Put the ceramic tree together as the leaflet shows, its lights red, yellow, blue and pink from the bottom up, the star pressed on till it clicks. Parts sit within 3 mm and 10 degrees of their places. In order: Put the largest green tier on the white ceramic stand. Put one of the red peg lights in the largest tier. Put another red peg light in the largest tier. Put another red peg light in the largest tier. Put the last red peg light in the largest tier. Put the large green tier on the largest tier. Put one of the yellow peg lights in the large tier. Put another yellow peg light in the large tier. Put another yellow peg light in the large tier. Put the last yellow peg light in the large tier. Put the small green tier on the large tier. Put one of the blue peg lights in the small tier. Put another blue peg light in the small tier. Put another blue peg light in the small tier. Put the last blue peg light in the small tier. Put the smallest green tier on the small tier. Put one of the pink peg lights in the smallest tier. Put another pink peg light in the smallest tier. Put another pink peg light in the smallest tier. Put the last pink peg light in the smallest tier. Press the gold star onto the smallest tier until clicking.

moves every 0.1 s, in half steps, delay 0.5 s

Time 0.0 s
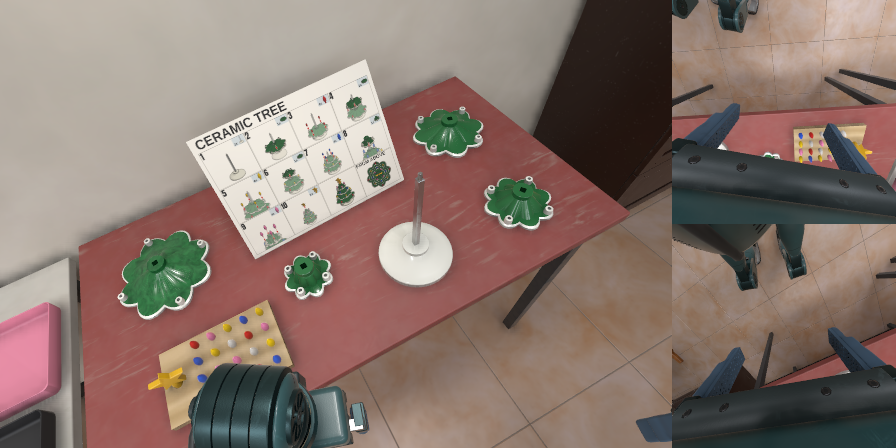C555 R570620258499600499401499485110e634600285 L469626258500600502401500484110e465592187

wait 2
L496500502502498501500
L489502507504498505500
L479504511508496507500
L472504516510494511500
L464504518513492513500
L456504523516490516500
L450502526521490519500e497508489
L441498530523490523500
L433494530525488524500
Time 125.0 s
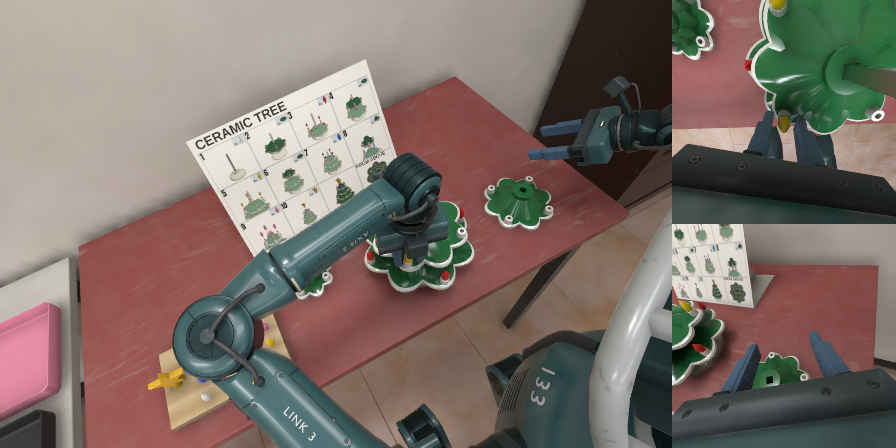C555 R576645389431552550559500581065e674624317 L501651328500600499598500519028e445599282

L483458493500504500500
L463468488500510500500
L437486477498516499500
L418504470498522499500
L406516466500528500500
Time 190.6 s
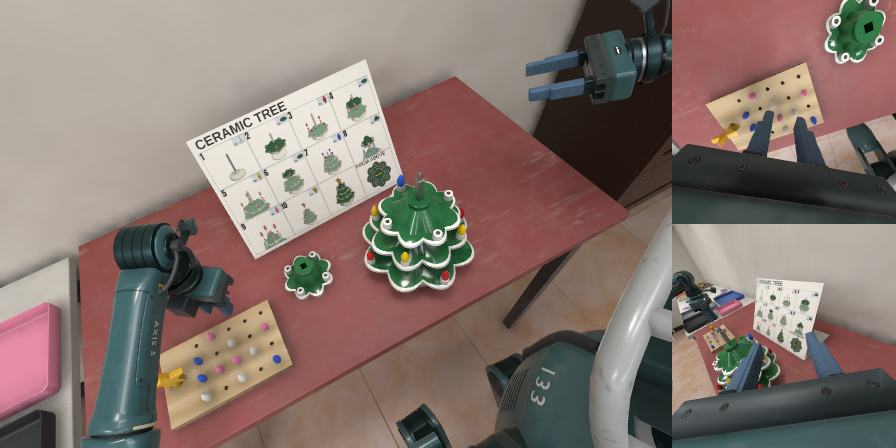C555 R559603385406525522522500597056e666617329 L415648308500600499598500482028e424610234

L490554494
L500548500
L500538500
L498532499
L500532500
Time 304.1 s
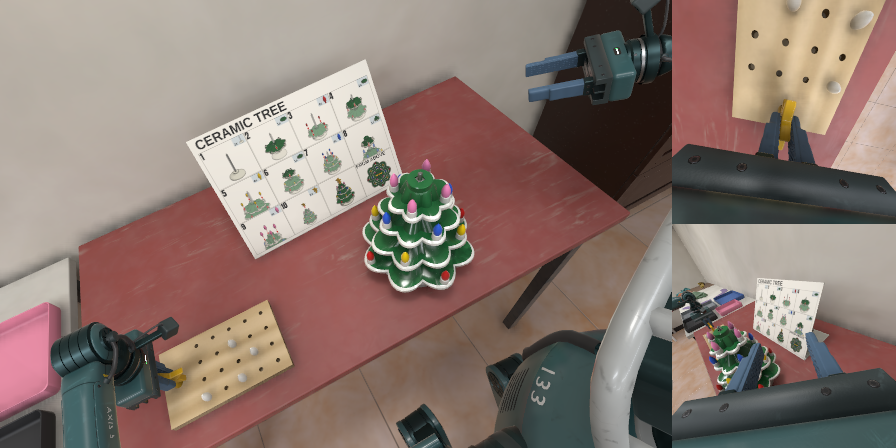C555 R559603385406525522522500597056e666617329 L387671286499600499543500410012e425618219

L500482500
L500480500
L500478500
L500476500
L500472500
L500464500
L500452500
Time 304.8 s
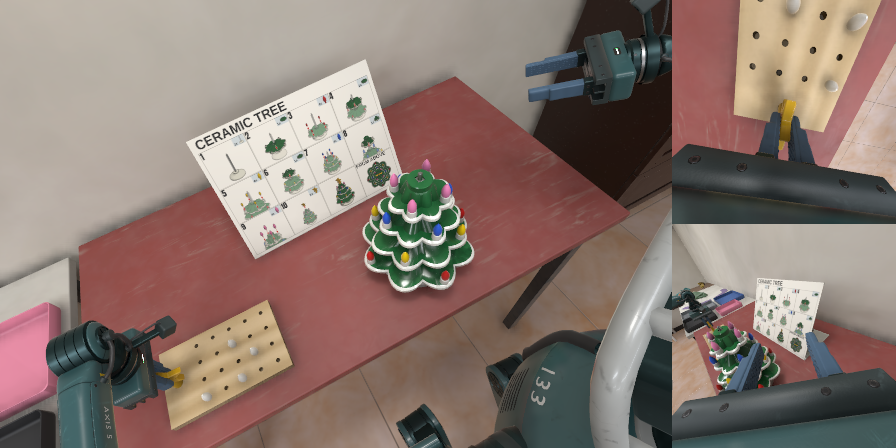C555 R559603385406525522522500597056e666617329 L387669286499600500543500410012e425618219

L502442501
L506432501
L511424504
L525424513e501470517
L541428522
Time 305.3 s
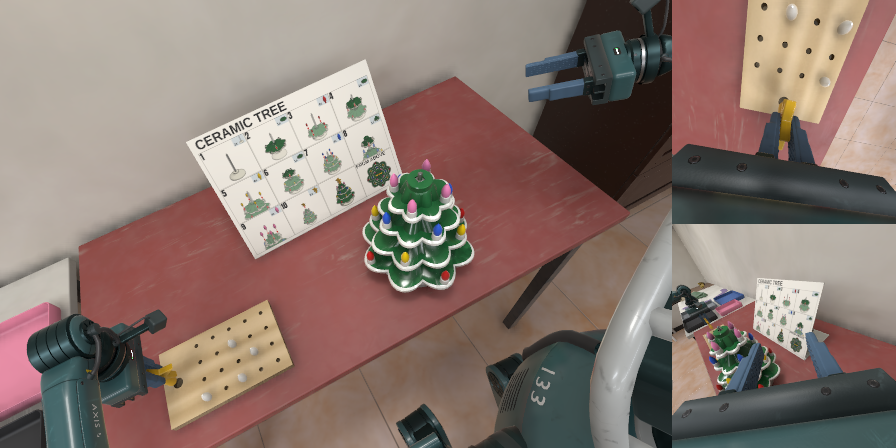C555 R559603385406525522522500597056e666617329 L387661286499600500543500410012e425616219

L560438533
L573450541500502500500
L578460544
L578462544
L581460543500502500500
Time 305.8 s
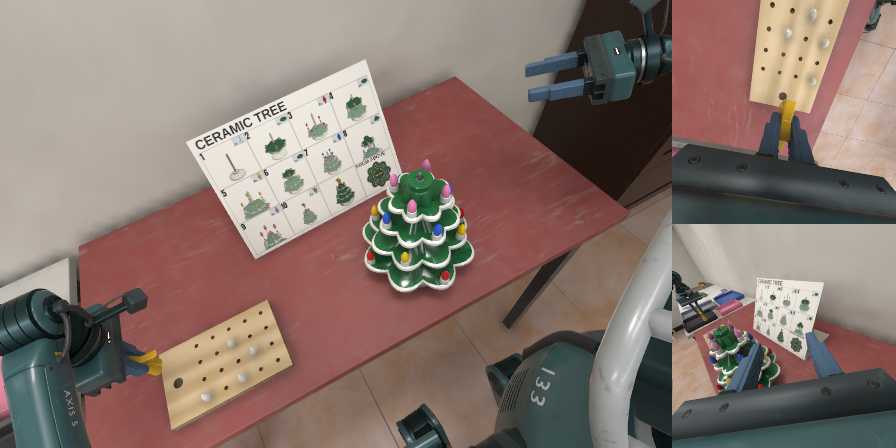C555 R559603385406525522522500597056e666617329 L391643288499600500543500410012e425612222

L582460542e508466533
L583460544e514452531
L581462543e519442530
L579462542e525438533
L581460543501502498500e528440535
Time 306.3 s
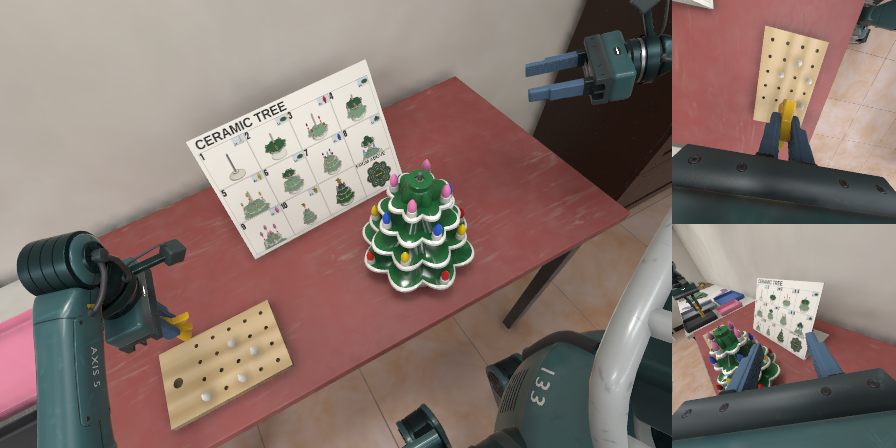C555 R559603385406525522522500597056e666617329 L410630299498600499543500410012e426606229

L581460543e528450542
L584460543e528456547
L584462543500502500500e535454546
L581462543e543448544
L579462542e544452547
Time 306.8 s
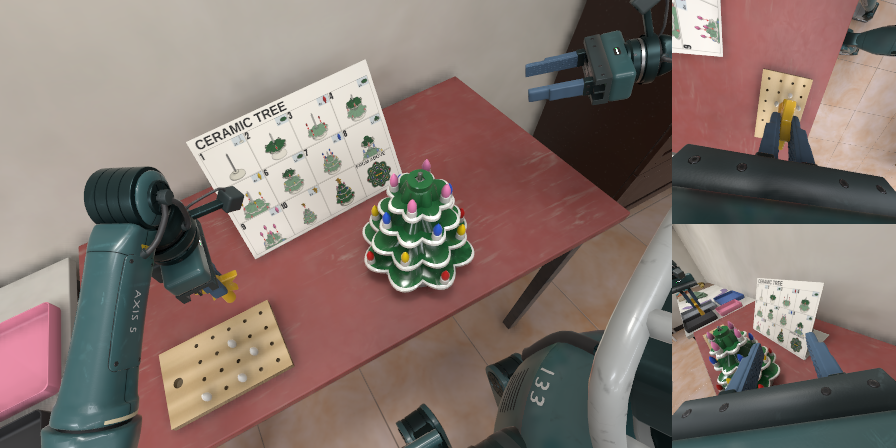C555 R559603385406525522522500597056e666617329 L432620310498600499542500409012e430593237

L581460543e547460551
L581462543e547466554
L579466542500502500500e548470552
L581472541e549474550
L577482539e548480545
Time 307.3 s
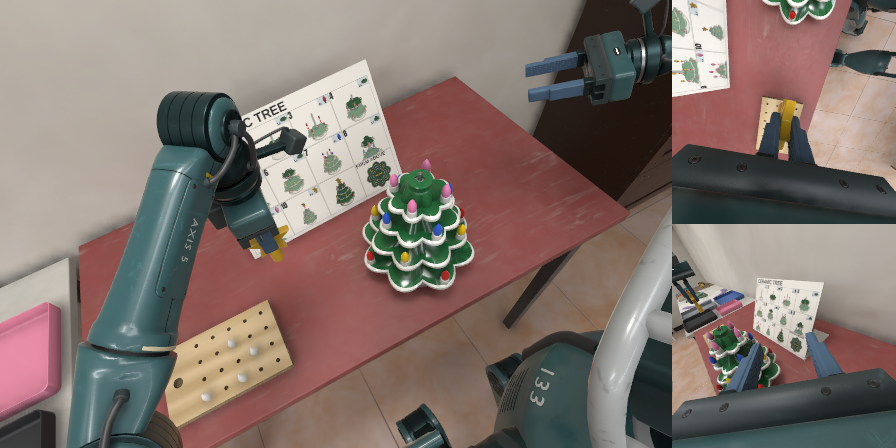C555 R559603385406525522522500597056e666617329 L454610321498600499541500409012e439580249

L574490537e548486545
L569494536e546490541
L566498534e544492540
L567502535e545494538
L567506535e547498539
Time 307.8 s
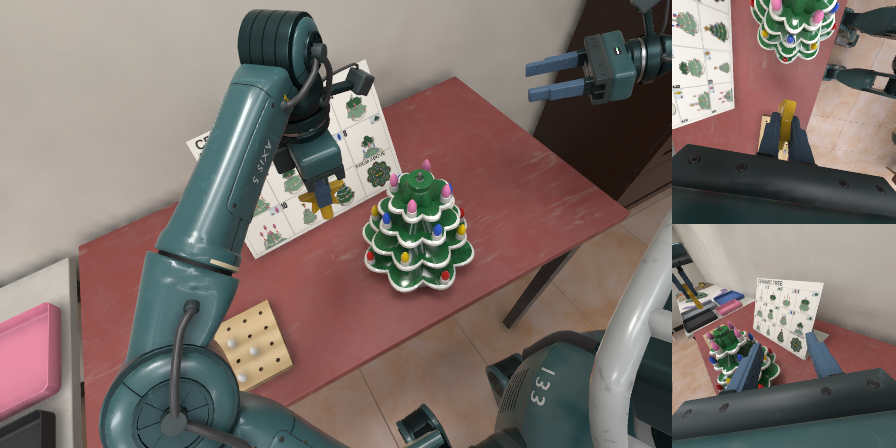C555 R559603385406525522522500597056e666617329 L475601332498600499540500408012e451571262

L566508534e548500537
L561508531
L554508527
L544508524
L535506519
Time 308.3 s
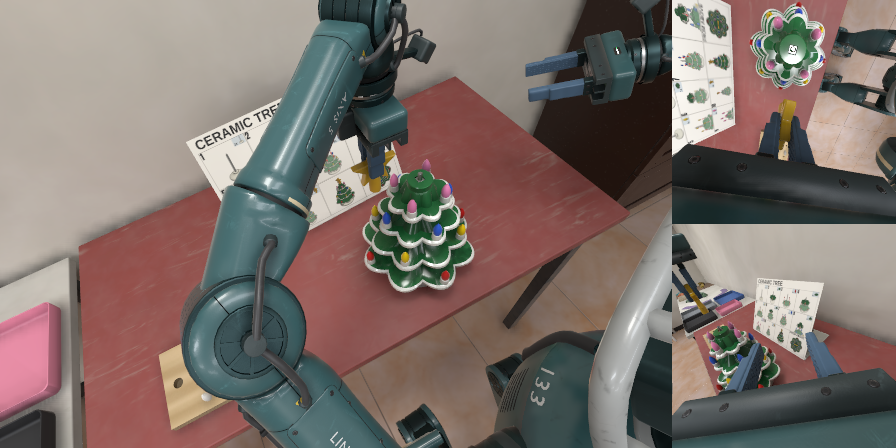C555 R559603385406525522522500597056e666617329 L493600342498600499540500408012e464568273

L522504513
L512502507
L505500503
hold
hold
